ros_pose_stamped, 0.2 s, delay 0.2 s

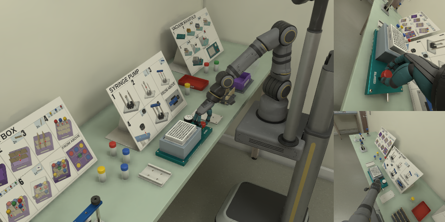R 285 312 58, -1 -1 -100, 56 83 -1, 19, tips 13 23 104, 19 54 105, 3 56 106. Base. Camera -202 1471 974, 41 -72 -56, -87 -50 -1
pose: {position: {x: 0.2848, y: 0.3121, z: 0.0576}, orientation: {x: -0.293, y: -0.956, z: 0.005, w: 0.003}}
gripper: {position: 0.0194}
thumb: {thumb_x: 0.0127, thumb_y: 0.0230, thumb_z: 0.1040}
index: {index_x: 0.0189, index_y: 0.0537, index_z: 0.1054}
middle: {middle_x: 0.0030, middle_y: 0.0563, middle_z: 0.1055}
base: {forward: 0.0000, left: 0.0000, turn_left: 0.000}

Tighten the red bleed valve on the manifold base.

pose: {position: {x: 0.2866, y: 0.3135, z: 0.0579}, orientation: {x: -0.524, y: -0.852, z: 0.000, w: 0.001}}
gripper: {position: 0.0044}
thumb: {thumb_x: 0.0148, thumb_y: 0.0444, thumb_z: 0.0963}
index: {index_x: 0.0173, index_y: 0.0394, index_z: 0.1001}
middle: {middle_x: 0.0034, middle_y: 0.0455, middle_z: 0.1008}
base: {forward: 0.0000, left: -0.0002, turn_left: 0.000}
